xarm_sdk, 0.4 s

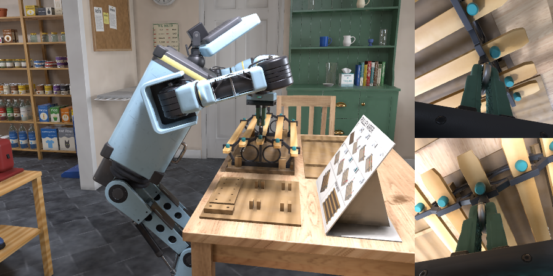R 389 2 958, 0 0 -100, -92 39 0, 8. L 502 550 958, 0 0 -100, 78 62 0, 8. Base. Camera 198 -1473 1250, -2 97 -23, 100 1 -2
right.set_servo_cartesian([389.3, 2.0, 957.9, 179.9, 0.0, -113.3])
right.set_gripper_position(59)
left.set_servo_cartesian([502.0, 550.3, 957.9, 179.8, 0.1, 128.5])
left.set_gripper_position(59)
base.move(0.0, 0.0, 0.0)

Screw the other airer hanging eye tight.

right.set_servo_cartesian([390.7, 1.9, 956.9, 179.9, 0.0, -158.9])
right.set_gripper_position(6)
left.set_servo_cartesian([501.9, 550.8, 956.3, 180.1, 0.0, 82.9])
left.set_gripper_position(0)
base.move(0.1, -0.1, 0.0)
